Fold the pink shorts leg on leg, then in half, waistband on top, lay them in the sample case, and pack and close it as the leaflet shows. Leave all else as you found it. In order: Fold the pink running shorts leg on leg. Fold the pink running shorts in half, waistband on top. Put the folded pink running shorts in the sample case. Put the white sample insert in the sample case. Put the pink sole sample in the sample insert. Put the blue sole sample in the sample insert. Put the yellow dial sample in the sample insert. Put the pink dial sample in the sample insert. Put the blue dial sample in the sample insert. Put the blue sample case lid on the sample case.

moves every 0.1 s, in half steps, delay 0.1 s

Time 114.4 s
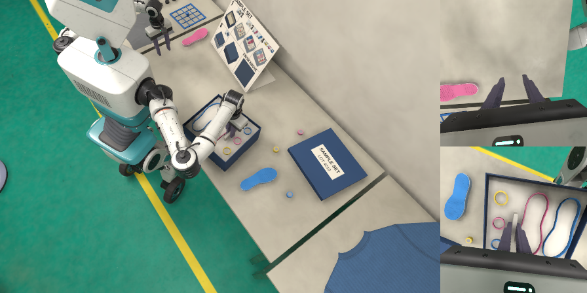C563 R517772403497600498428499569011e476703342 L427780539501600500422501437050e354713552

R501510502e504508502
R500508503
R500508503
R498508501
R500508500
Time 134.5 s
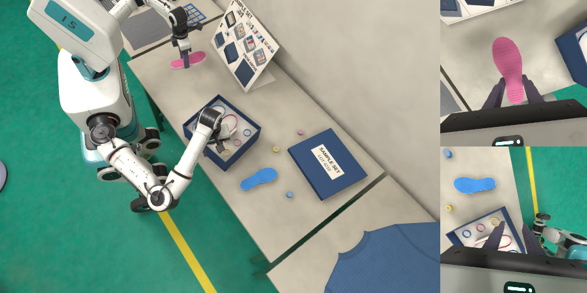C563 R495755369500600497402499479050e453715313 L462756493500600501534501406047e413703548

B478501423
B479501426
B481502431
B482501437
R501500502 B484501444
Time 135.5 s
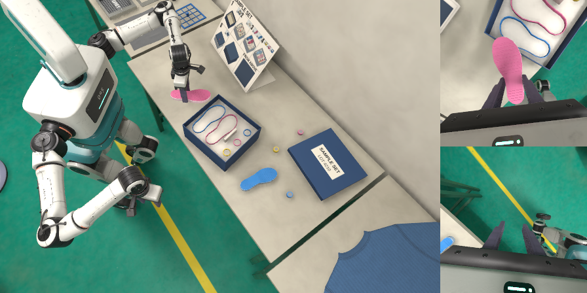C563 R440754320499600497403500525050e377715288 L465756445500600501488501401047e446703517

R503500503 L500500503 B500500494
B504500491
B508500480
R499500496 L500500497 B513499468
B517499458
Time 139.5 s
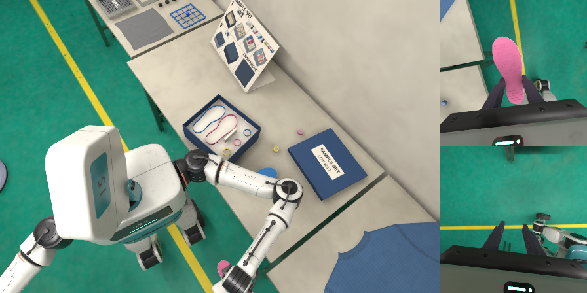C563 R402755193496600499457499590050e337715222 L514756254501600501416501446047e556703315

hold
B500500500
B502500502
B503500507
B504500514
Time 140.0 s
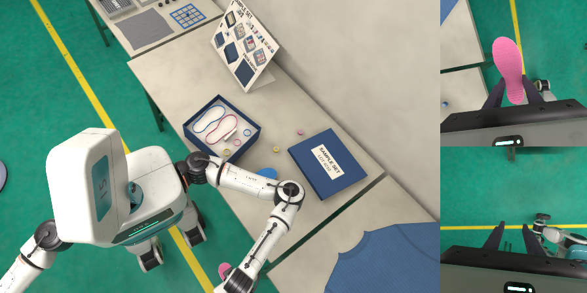C563 R402755192497600499457499590050e338715220 L515756253501600500416501445047e557703314

B506500521
B507500527
R502500499 B509500533
R503500500 L501500502 B510501540
B512501546
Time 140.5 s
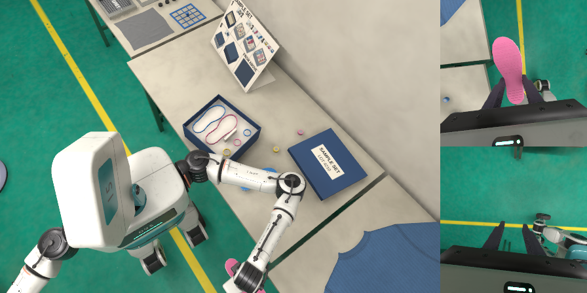C563 R415755188497600499449499586050e349715210 L522756258501600500421501438047e559703322

B513501551
B514500556
B515500560
B517501565
L501500502 B518502569
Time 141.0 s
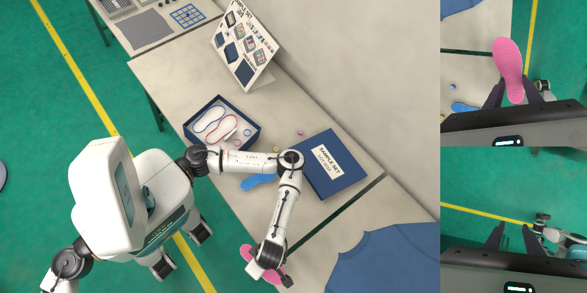C563 R447755182497600498433499574050e378715191 L538756273501600501435501424047e561703343

R503500500 B519501573
B519501576
B520501579
B521502581
B521502582
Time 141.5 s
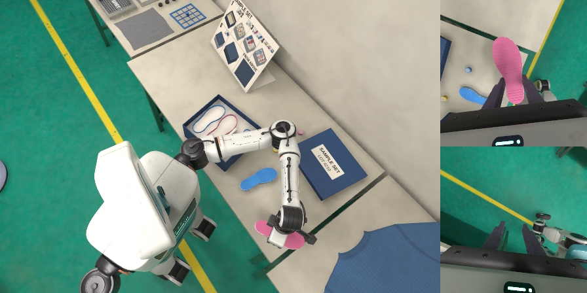C563 R493755185497600498415499553050e424715174 L554756297501600501459501409047e557703371

B521502583
B521502584
B521501585
B521501584
B521502583
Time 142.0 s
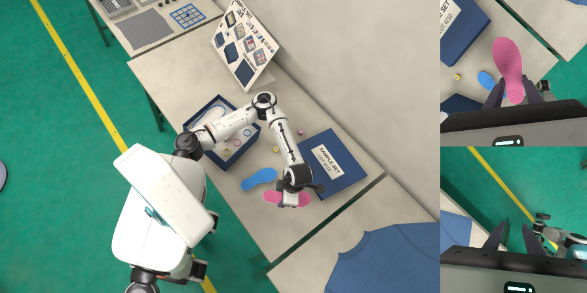C563 R540755204498600497403499523050e479715171 L563756330500600501490501401047e543703401

B521502581
B521501579
B520501576
B519501573
B518501570
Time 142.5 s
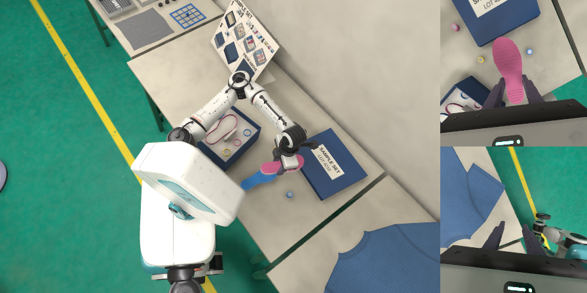C563 R579755235499600496400499493050e530715185 L562756362500600501520501402047e521703423

B516501566
B515501562
B515501557
B514501552
B512501546
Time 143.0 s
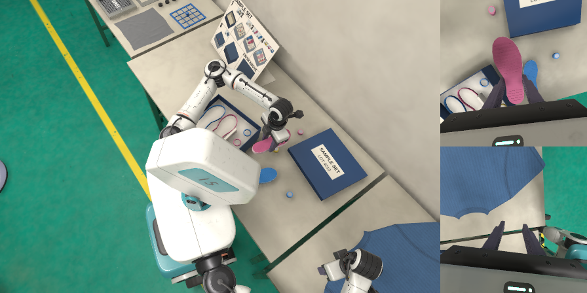C563 R601755267500600496405499469050e566715207 L554756386500600501544501410047e499703436

R499500498 B510500540
B508500535
R500500497 B507500529
L502500499 B506500522
B504500515
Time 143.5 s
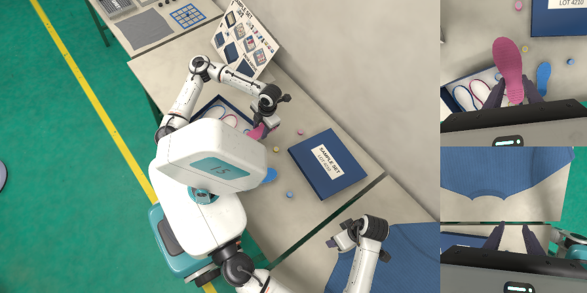C563 R610755289501600496411499455050e584715224 L546756400500600501556501417047e485703441

R500500497 B502500508
L499498498 B503500503
B509500500
B514500500
B512500500
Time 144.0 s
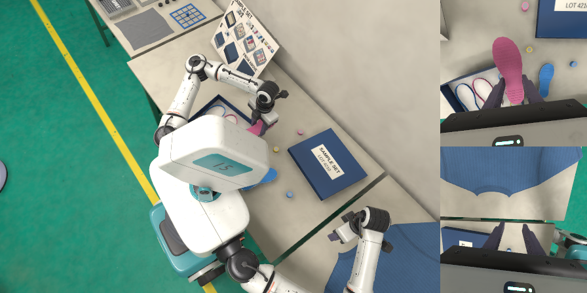C563 R613754294501600497412500452050e589715228 L546756403500600501559501419047e484703442

hold
hold
L499498498
hold
hold
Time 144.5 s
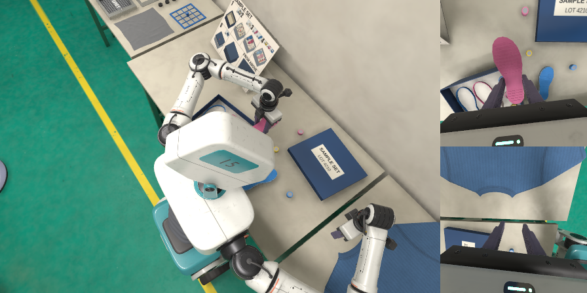C563 R616755295501600497412499452050e591715230 L549756404500600501559501419047e486703444

hold
L490498500
L480498503500498500500
L467498506
L455498508500498500500
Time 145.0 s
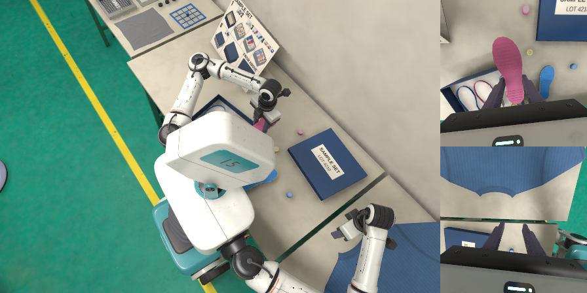C563 R616755295501600497412499452050e591715230 L547756405500600501559501420047e484703444

L446500510500496500500
L441504509
L438504509500496503500
L439500508500496503500
L444498507498496501500
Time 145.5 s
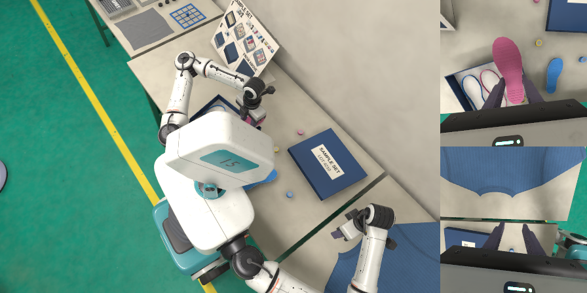C563 R616755295501600497412499452050e591715230 L532756407500600501562501421047e470705448

L445500508498496501500
L448504509501496502500
L449506507501496502500
L450504505498496501500
L451504503498496501500
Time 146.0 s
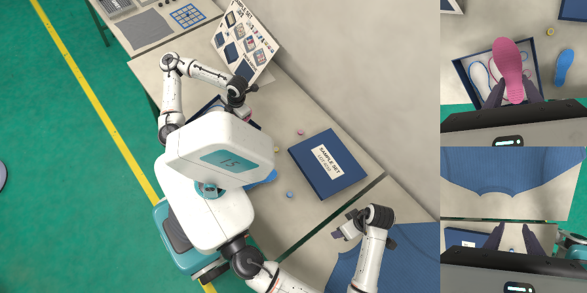C563 R616755295501600497412499452050e591715230 L517757409500600501565501424047e455707448

L453506502501494502500
L457514501501494502500
L466532502500494500500
L473548504498496501500
L484548503
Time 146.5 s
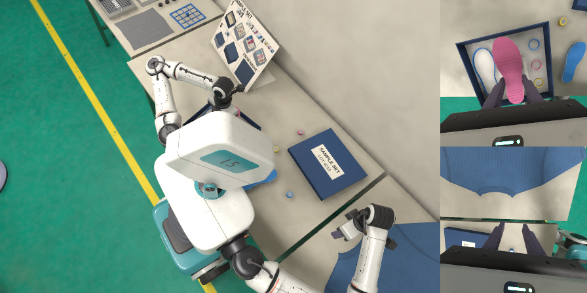C563 R616755295501600497412499452050e591715230 L506761410499600501569501427047e442710446

L494540499500498500500
L499530498
L500520500
L501510502
hold
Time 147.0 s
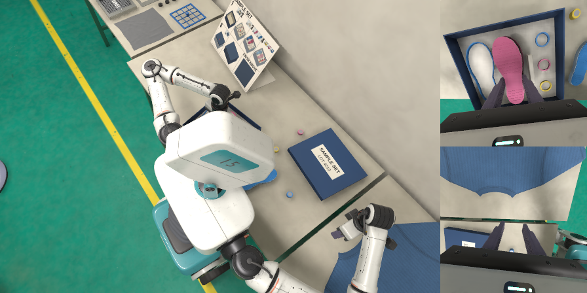C563 R616755295501600497412499452050e591715230 L503771410499600500570501428047e437713445

hold
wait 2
L499500498
L499502498
L499504498
L499506498
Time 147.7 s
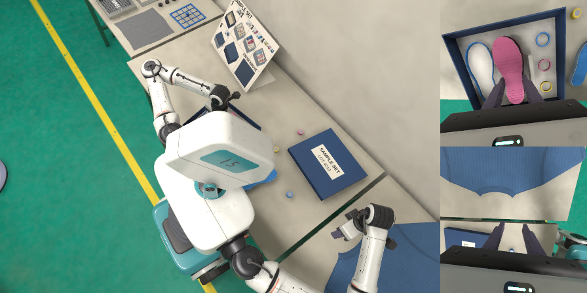C563 R616755295501600497412499452050e591715230 L503772410499600500570501428047e437713445

L500506500
L500506500
L500506500
L500506500
L502506499
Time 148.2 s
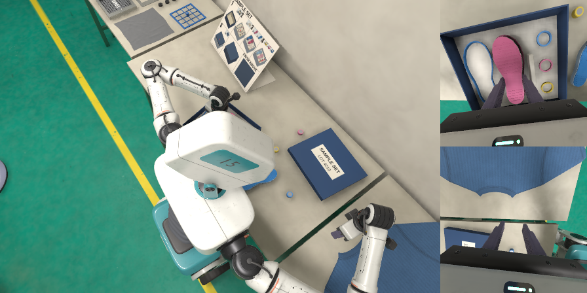C563 R616755295501600497412499452050e591715230 L503773410499600500570501428047e437713445

L502506499
L500508497
L500496500500500500500
hold
L501496502
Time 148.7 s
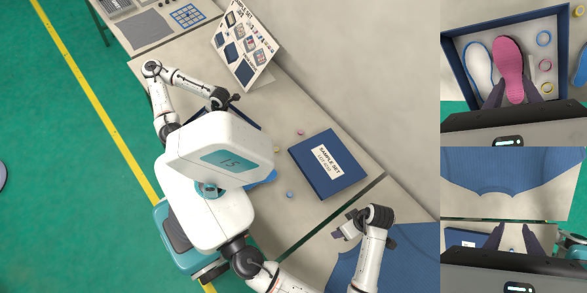C563 R616755295501600497412499452050e591715230 L503774410499600501570501428047e437714445

hold
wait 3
L502500499
hold
L502500499
L500502500
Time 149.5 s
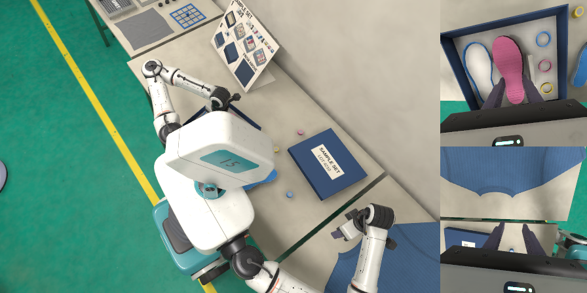C563 R616755295501600497412499452050e591715230 L504774410499600501570501428047e438714445

L500504500
L500504500
L500504500
L500504500
hold
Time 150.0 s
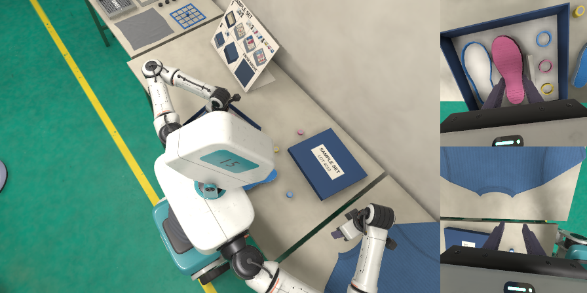C563 R616755295501600497412499452050e591715230 L504775409499600501570501428047e438714445

L498502501
hold
L498502501
L498504501
L500506500
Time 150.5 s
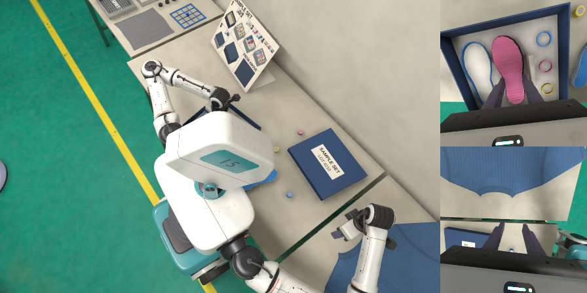C563 R616755295501600497412499452050e591715230 L503775410499600500570501428047e437714445

L500508500
L500500500
hold
hold
hold
